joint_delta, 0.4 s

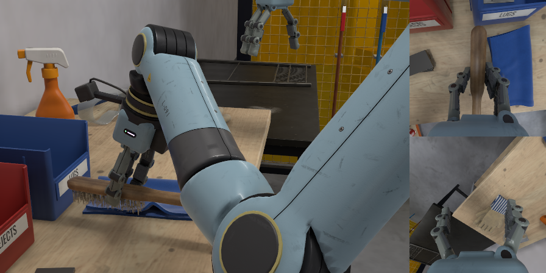R joints 73 -22 36 -7 -109 19, 628 -10 207, 0 0 -100, 0 100 0, 104. L joints 10 35 112 23 -103 -135, 453 434 67, 29 21 -94, 59 -80 1, 29. Torso joints 530. Camera -155 682 398, 78 -52 -35, -55 -83 0

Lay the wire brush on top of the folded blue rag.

R499500502500499500500 L607284420246432490489
